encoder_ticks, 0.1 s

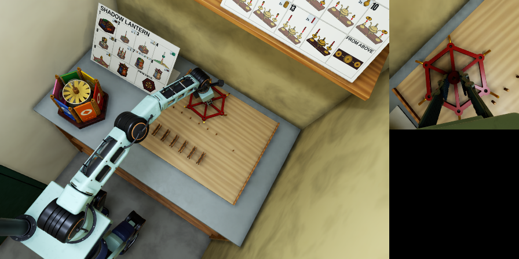R joints -2 78 -33 33 29 57 16, 799 -126 42, 26 -16 -95, -50 -86 0, 29. Torso joints 379. Base. Camera 156 -275 1321, 34 9 -93, 53 -84 12
2025,2939,1671,2424,2374,2693,2235,29,379,0,0,2048

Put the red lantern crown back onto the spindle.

2024,2931,1670,2427,2371,2698,2234,0,379,0,0,2048
